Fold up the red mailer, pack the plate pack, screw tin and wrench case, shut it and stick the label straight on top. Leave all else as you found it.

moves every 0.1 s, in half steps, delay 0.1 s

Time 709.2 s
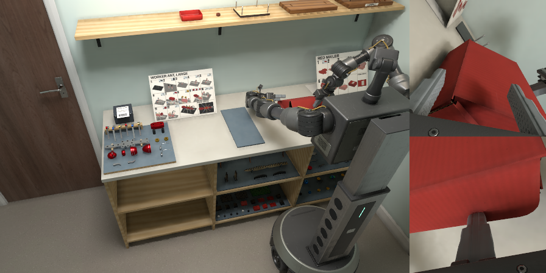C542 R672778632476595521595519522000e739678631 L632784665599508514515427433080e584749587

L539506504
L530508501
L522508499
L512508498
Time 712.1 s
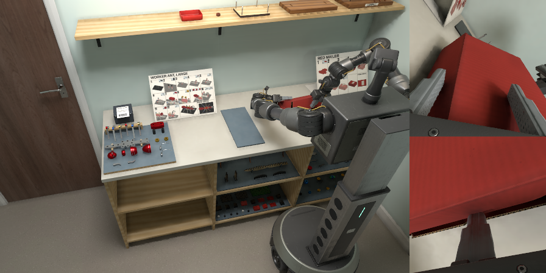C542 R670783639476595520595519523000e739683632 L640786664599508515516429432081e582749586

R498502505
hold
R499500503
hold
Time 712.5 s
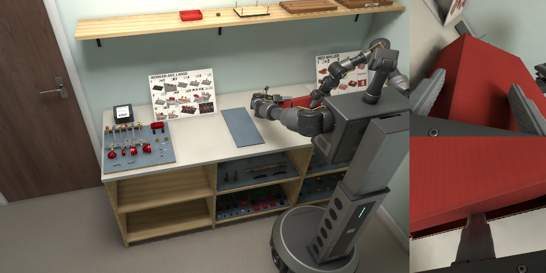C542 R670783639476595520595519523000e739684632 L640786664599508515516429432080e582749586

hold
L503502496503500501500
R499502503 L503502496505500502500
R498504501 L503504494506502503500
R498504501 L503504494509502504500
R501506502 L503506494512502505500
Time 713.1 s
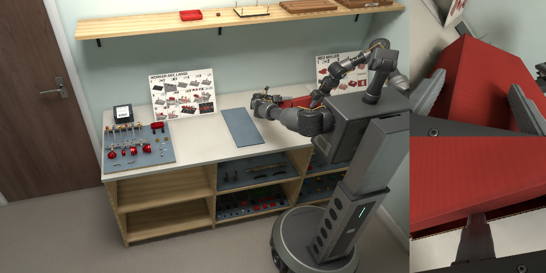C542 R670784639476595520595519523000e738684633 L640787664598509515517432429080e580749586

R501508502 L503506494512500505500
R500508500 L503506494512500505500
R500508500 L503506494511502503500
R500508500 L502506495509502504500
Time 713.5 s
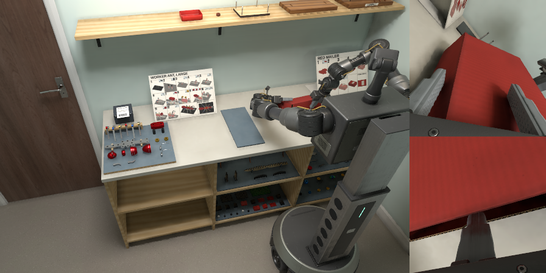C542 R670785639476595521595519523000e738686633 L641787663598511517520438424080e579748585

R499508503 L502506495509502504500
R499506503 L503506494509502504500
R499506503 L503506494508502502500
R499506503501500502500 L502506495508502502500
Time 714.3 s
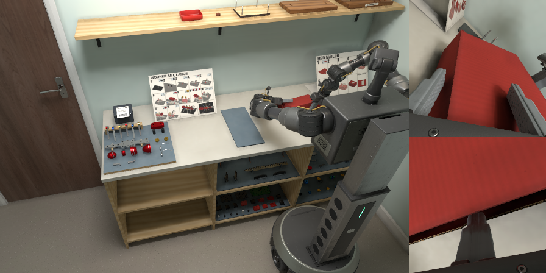C542 R671788638476595520595520523000e738688633 L641788662598512518522448417080e576747585

R499504503
hold
hold
hold
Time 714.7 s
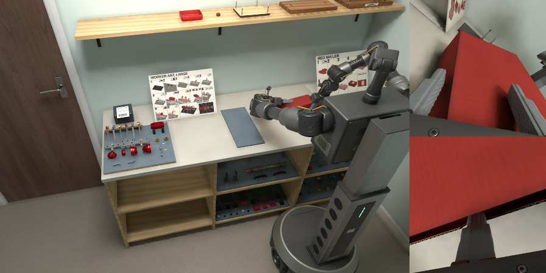C542 R671789638475595520595520523000e738689634 L641788662598512518522450417080e576747585

R500498500
R503496496
R504494491 L502506495504502503500
R505490488e500486496 L502506495506502503500
R504486486 L503506496507502505500
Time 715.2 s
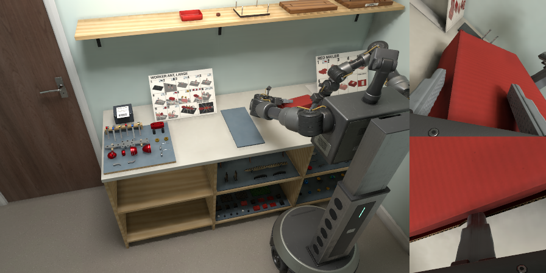C542 R671788637475595520595520523000e739688634 L641788662598513518522450416080e576747585

R504482486 L502506495507502505500
R507480487 L502504495507500505500
R507480487 L503506496509500504500
R504482491 L503506496509502504500
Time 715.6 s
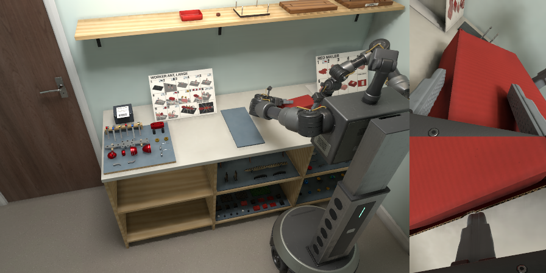C542 R673785634475595521595520523000e740684632 L641788662597514519523455414080e574746584

R503482494 L504508495510502506500
R504486495 L504506495510500506500
R503490496 L504508495512500505500
R502496499 L503510496513500507500
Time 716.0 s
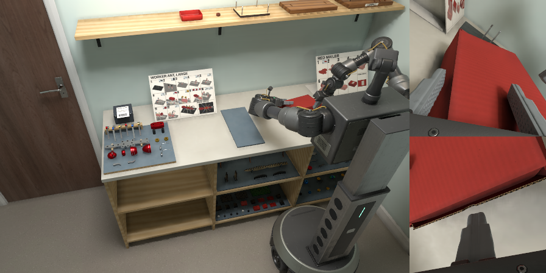C542 R673781633475595521595520523000e740682632 L641789661597515519524461411080e574745585

L502508499513500507500
L501506497510500506500
L500508496510500506500
L500508496510502506500
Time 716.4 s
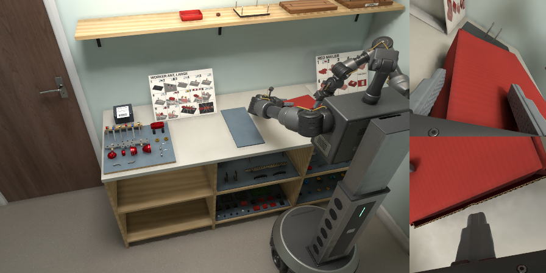C542 R673781633475595521595520523000e741681631 L642790661596517521525469408080e573744584

L500508496510502506500
L501506497509500504500
L501504497509500504500
L501506497507500505500
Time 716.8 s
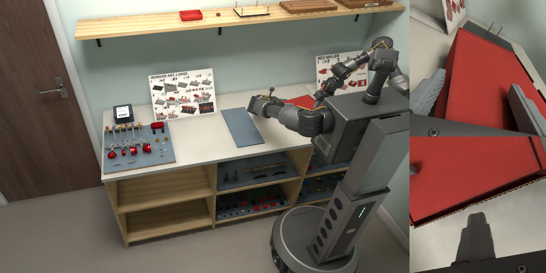C542 R673781633475595521595520523000e741681631 L642790660596518522526476406080e572743584

L501506497
hold
hold
L500500500501502502500
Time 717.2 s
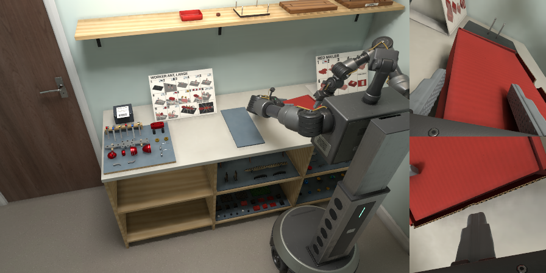C542 R673781633475595521595520523000e741681632 L642791660596519523526480406080e572742584

L500494500
L499486503
L497480504
L496474500
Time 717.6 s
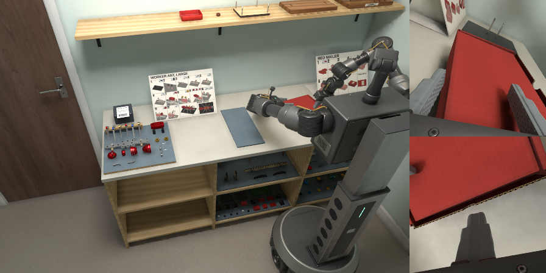C542 R673781633475595521595520523000e741681631 L642788661596520522526480405080e571740585

L494470497
L495468496
L495468498
L496472497
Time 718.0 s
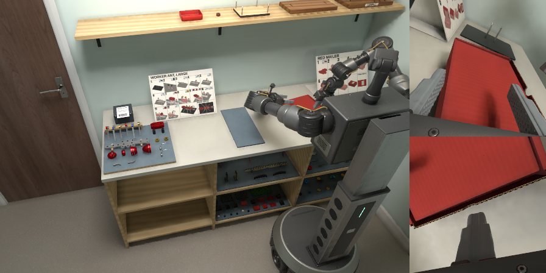C542 R673781633475595521595520523000e741681631 L641783660596520522526480405080e568736585

L496474497
L498482496
L497486499
hold
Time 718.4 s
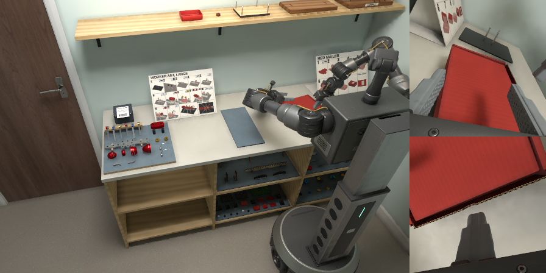C542 R673781633475595521595520523000e741681631 L640778660596520522526480405080e565731584

hold
L502500499
hold
R500498500 L500498500
R503494501 L498490496502500499500
R507488501 L498478492504500498500
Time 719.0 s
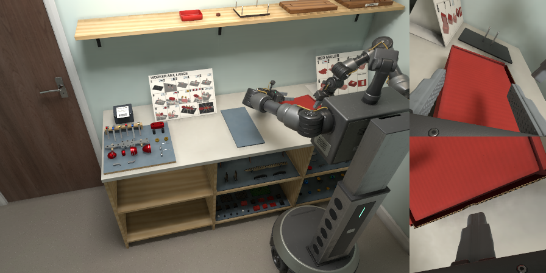C542 R673781633475595521595520523000e741681631 L640777660596520522526480405080e565730584

R512480500 L497464486508500498500
R516472500 L496450484510500497500e477462492
R521468500 L494438481509500495500
R522466499 L497432479511500494500
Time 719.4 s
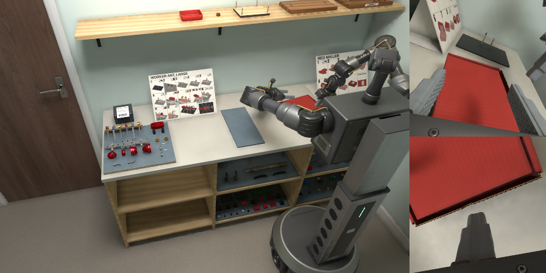C542 R676776633475595521595520523000e745677630 L639769657596516523526485405080e560723582

R525464500 L494432476513500495500
R523460501e530466484 L494432476513500495500
R523460501 L494430476511500496500
R522462499 L496428477511502494500
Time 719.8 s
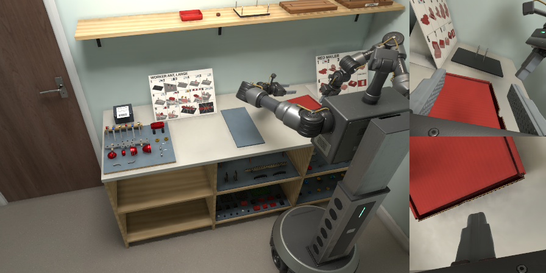C542 R680769633475595521595520523000e750673628 L638757653596512525526491404080e555716579

R522466502 L497432479511502494500
R520474503 L499442482509500495500
R516480505 L499456487508500498500
R509486504 L500470491
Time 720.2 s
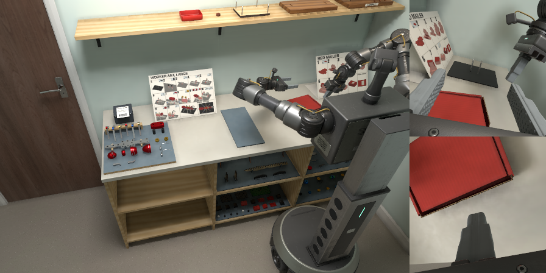C542 R685762634475595521595520523000e757668625 L637743648597506525525498403080e550709574

L498484496502500499500
R501498502 L499494498
hold
hold
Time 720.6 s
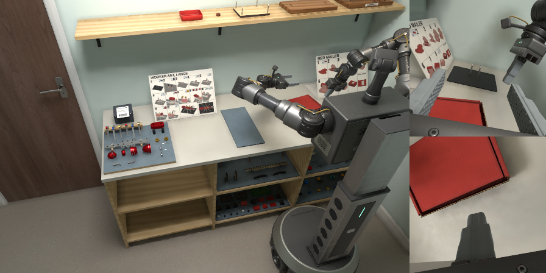C542 R686760634475595521595520523000e758667624 L637739647597505525525500403080e548707573

hold
B500500503
B500500509
B500500517
B500500524
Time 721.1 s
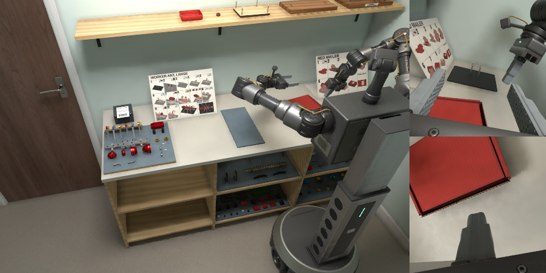C542 R684760634475595520595520524000e756667626 L635739646596505527527500404080e547707570

L496500497 B500500530
B500500537
R497500499 L497500499 B500500543
B500500549
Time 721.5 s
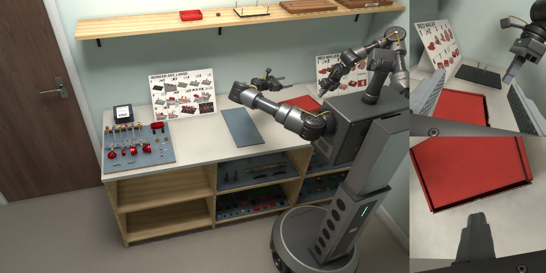C542 R674760634473595518593520531000e747667630 L624739642594505534534499406080e543707560

B500500554
B500500560
B500500564
L499498498 B500500569
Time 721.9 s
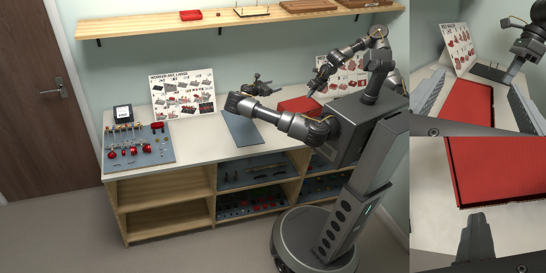C542 R654761631471595514587520546000e727667639 L604739631587505548548499413080e536707537

B500500573
B500500577
B500500579
R499500498 L501500497 B500500583
